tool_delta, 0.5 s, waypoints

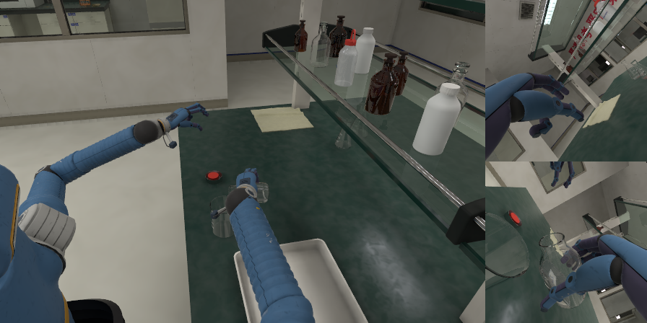R 28 699 827, 27 83 49, -10 -49 87, 71, tips 15 -1 144, 23 83 143, 6 88 143, -11 86 138. L -185 616 1160, 52 65 55, -45 76 -47, 49, tips 24 -39 144, 24 -103 142, 6 -104 142, -9 -23 72. Camera 846, 0 56 83, 100 0 0

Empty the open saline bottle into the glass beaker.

R502503493492474487485t500529502i499478495m500489498r501495500 L500500500500500500499t501500500i501499500m499500500r500500500
